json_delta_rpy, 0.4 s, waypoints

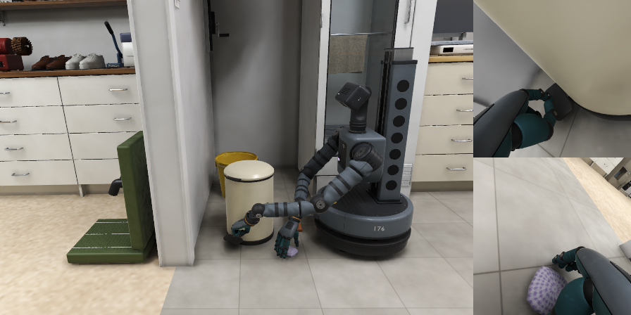R 365 136 18, -2 3 -100, 65 76 1, 96, tips 15 -13 123, 21 106 124, 4 106 125, -12 107 122, -28 105 102. L 587 132 73, 0 -2 -100, -78 62 -2, 0, tips 33 -78 94, 29 -110 122, 5 -41 64, -10 -38 59, -22 -37 55. Camera 549 1454 898, 4 -95 -30, -100 -3 -3

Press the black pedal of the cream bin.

{"right": {"position": {"x": 0.2, "y": -0.8, "z": -5.2}, "rotation": {"roll": 0.0, "pitch": 0.0, "yaw": -0.1}, "grip": 0.87, "thumb": {"thumb_x": 0.0, "thumb_y": 11.5, "thumb_z": 1.2}, "index": {"index_x": 0.0, "index_y": -11.3, "index_z": 1.1}, "middle": {"middle_x": 0.0, "middle_y": -13.4, "middle_z": 0.0}, "ring": {"ring_x": 0.0, "ring_y": -12.7, "ring_z": 0.0}, "little": {"little_x": 1.0, "little_y": -8.5, "little_z": 4.3}}, "left": {"position": {"x": 0.0, "y": 0.2, "z": -0.1}, "thumb": {"thumb_x": 0.0, "thumb_y": 0.1, "thumb_z": 0.0}, "index": {"index_x": -0.1, "index_y": -0.4, "index_z": -0.4}, "middle": {"middle_x": 0.0, "middle_y": 0.0, "middle_z": -0.1}, "ring": {"ring_x": 0.0, "ring_y": -0.1, "ring_z": 0.8}, "little": {"little_x": 0.3, "little_y": -0.3, "little_z": 0.5}}}
